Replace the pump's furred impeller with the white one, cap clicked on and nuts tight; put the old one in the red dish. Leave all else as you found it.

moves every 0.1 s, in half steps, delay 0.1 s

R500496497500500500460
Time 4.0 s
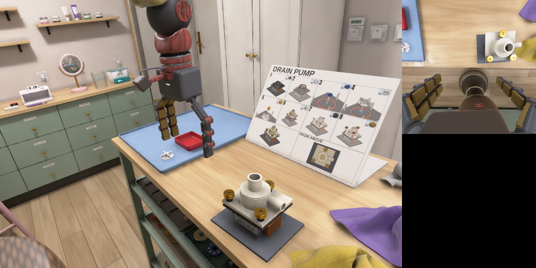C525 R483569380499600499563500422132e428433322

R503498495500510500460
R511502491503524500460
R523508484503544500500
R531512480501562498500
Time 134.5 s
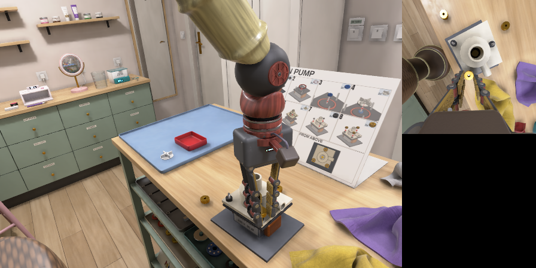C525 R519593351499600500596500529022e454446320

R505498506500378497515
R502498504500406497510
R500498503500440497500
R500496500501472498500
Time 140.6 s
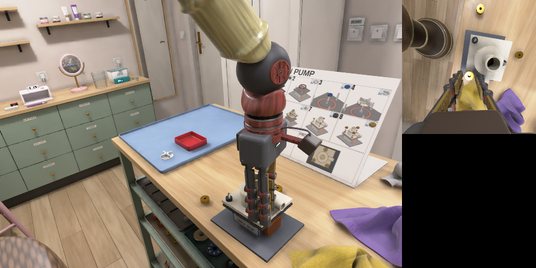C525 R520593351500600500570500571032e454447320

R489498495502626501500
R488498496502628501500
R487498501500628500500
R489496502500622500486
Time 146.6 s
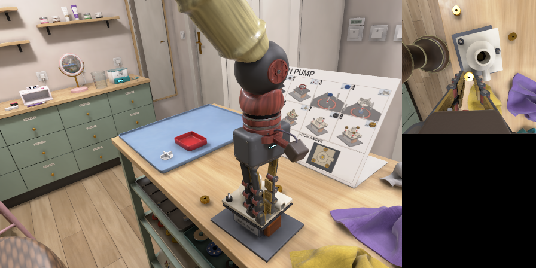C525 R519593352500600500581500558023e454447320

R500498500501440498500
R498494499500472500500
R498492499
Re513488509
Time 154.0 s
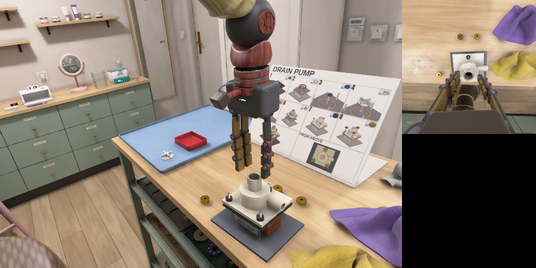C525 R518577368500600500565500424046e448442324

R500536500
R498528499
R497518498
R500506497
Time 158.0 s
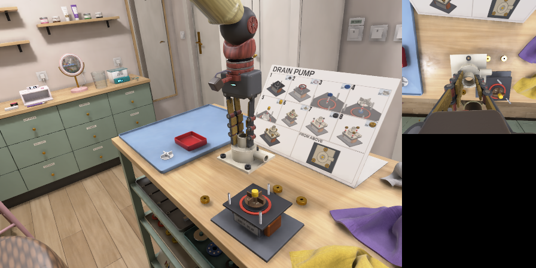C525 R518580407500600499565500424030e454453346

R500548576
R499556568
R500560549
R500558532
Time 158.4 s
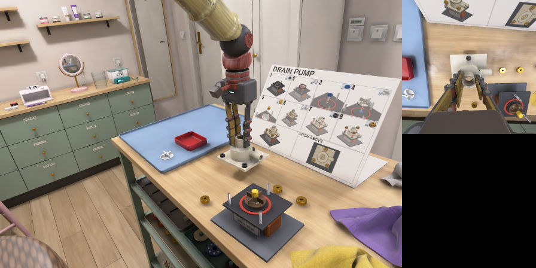C525 R518589422500600499565500424030e458464357

R499546512
R500528500
R501510496
hold
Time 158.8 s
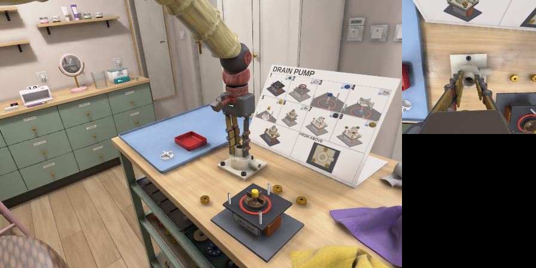C525 R518601428500600500565500424030e461471362

hold
hold
hold
R501496496
R502496494
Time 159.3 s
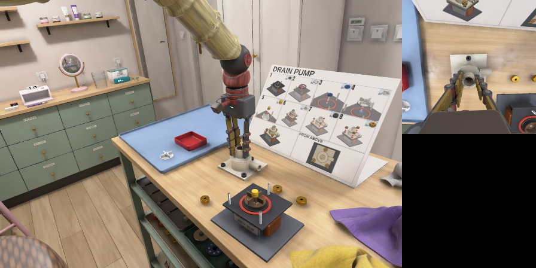C525 R518602428500600500565500424030e461471362

hold
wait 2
R500496497500500500514
hold
hold
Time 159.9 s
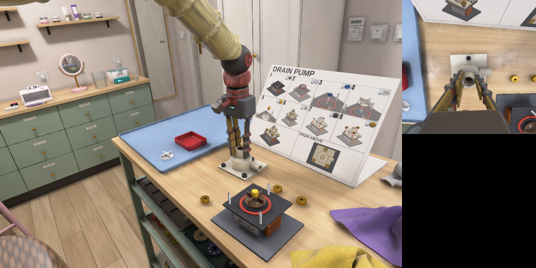C525 R519602428500600500565500424030e461471362

hold
hold
hold
hold
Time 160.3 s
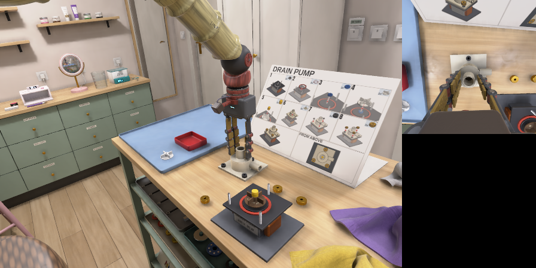C525 R519601428500600500565500424044e461471362

hold
R498474496
R498452496
R500432490
R498436474500500500483
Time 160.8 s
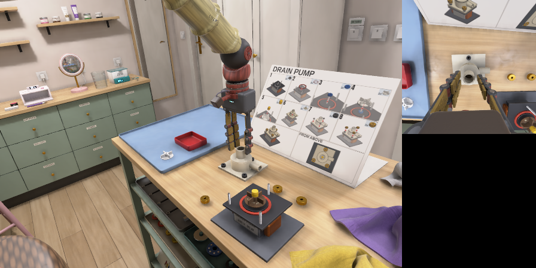C525 R519596428500600501565500424044e460469361

R500442444
R499454414
R500464392
R499472382
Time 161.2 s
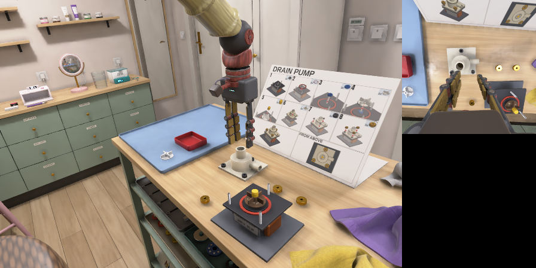C525 R518586416501600501565500424042e457459353

R501480381
R499486380
R499490382
R499494382
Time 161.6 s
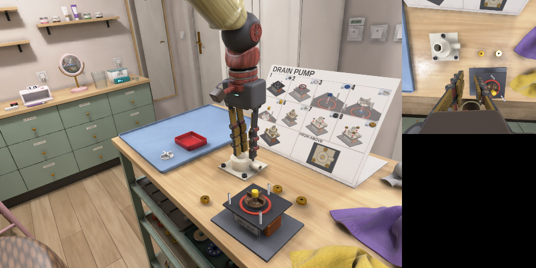C525 R518582392500600501565501424027e453450339

R500502385
R500508395
R500520427
R500524461
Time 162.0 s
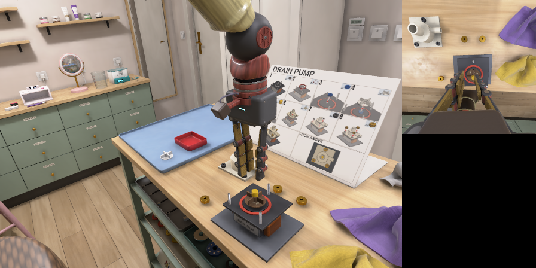C525 R518583370500600502565501424027e451445327

R499518487
R498506496
hold
hold
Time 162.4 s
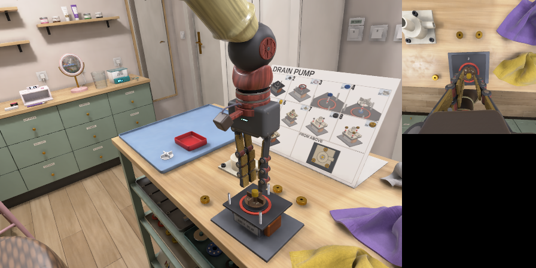C525 R518587368500600501565501424027e452445326

hold
hold
hold
R500498500
hold
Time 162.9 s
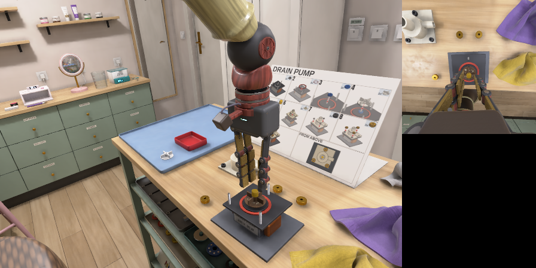C525 R518586368500600501565500424027e452445326

R498498499
hold
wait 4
R497512498
R498524496
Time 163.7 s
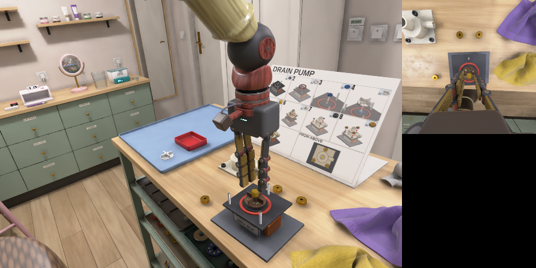C525 R518587368500600501565500424027e452445327

R498528496
R500520497
hold
hold
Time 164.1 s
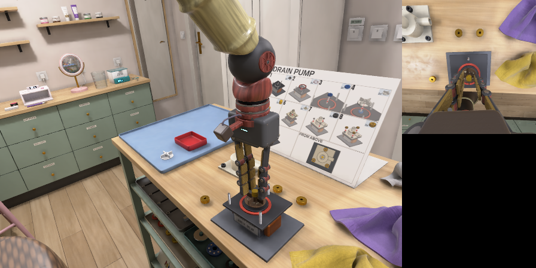C525 R518592367500600500565500424027e455448328

R498496499
R498498499500500500473
hold
hold
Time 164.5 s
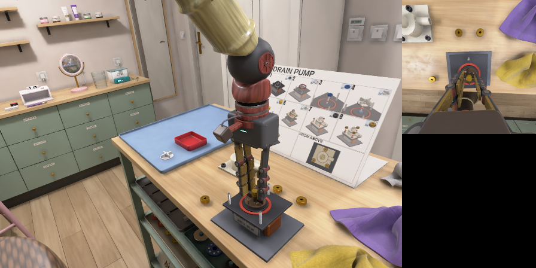C525 R518592368500600500565500424027e455448328

hold
hold
hold
hold
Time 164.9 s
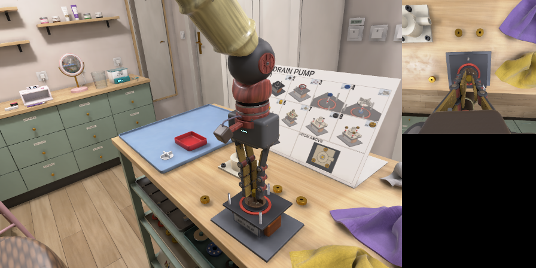C525 R518593367500600500565500424014e455448328

hold
hold
hold
hold
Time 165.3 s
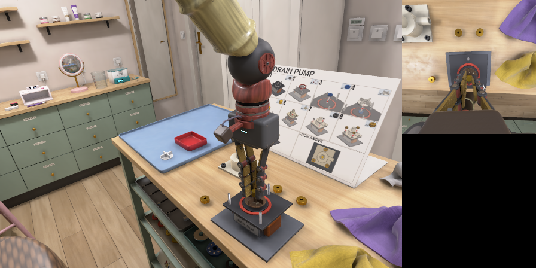C525 R518593367500600500565500424013e455448328

hold
R498488499
R498480499
R498468499
R497468498
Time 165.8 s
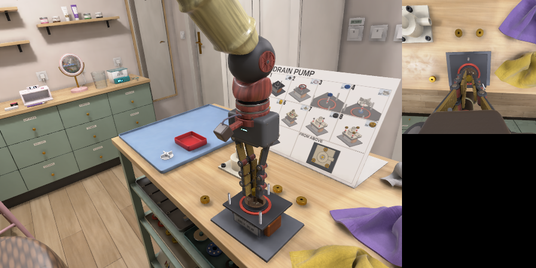C525 R518591368500600500565500424013e454447328

R498478499
hold
R501498498
hold
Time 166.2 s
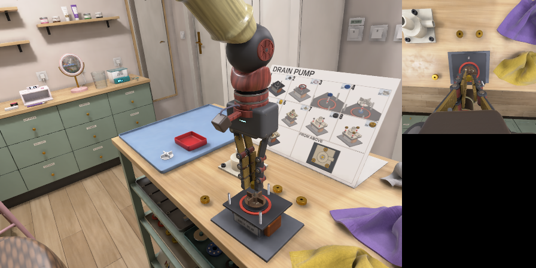C525 R518587367500600501565500424013e452446327

hold
hold
hold
R497496498
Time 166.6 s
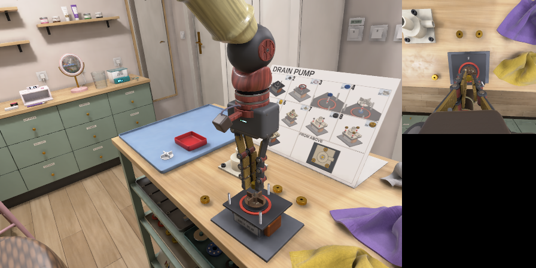C525 R518587367500600500565500424013e453446327

hold
hold
hold
R492496514500494500500
R483498535500488500500
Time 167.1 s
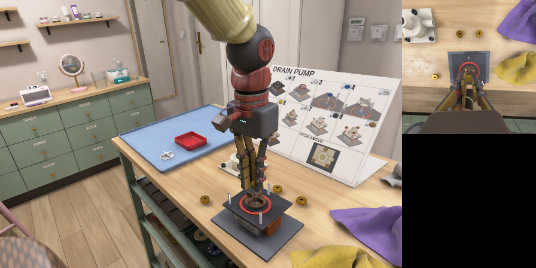C525 R518587367500600500565500424012e452445326

R469510561498480499500
R459526579500474500500
R454540590500470500500
R457548589503470500500
